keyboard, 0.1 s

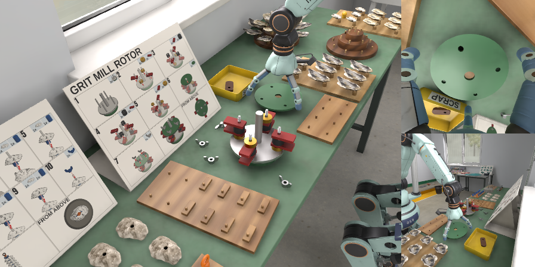R 214 668 972, 0 100 0, -53 0 -85, 142, tips 0 -96 138, 83 48 138, -83 48 138. Base. Camera 1441, -4 65 76, 100 6 0

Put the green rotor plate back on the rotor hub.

> f5
